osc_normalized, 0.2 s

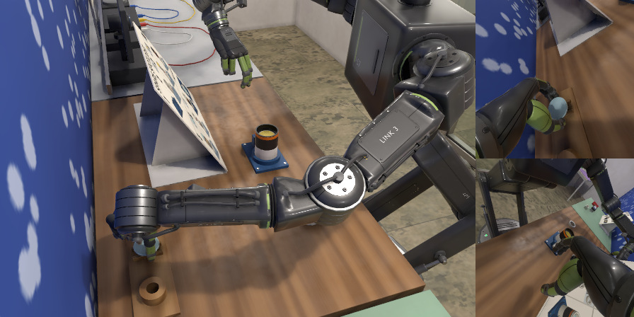R 395 -178 143, 0 0 -100, -53 85 0, 76, tips 14 1 124, 23 92 125, 6 93 125, -10 40 66, -22 39 59. L 611 316 36, 0 0 -100, -41 91 0, 45, tips 15 -16 125, 24 -77 125, 6 -76 125, -10 -42 56, -22 -42 51. Base. Camera 464 843 658, -6 -78 -62, -100 8 0

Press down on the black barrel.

[0.000, 0.000, 0.000, 0.000, 0.000, 0.000, -0.59, 0.000, 0.000, 0.000, 0.000, 0.000, 0.000, 0.000, 0.000, 0.000, 0.000, 0.000, 0.000, 0.000, 0.000, 0.000, 0.001, -0.005, 0.023, 0.000, 0.000, 0.000, 0.37, 0.000, 0.000, 0.000, 0.000, 0.000, 0.000, 0.000, 0.000, 0.000, 0.000, 0.000, 0.000, 0.000, 0.000, 0.000, 0.000, 0.000, 0.000]
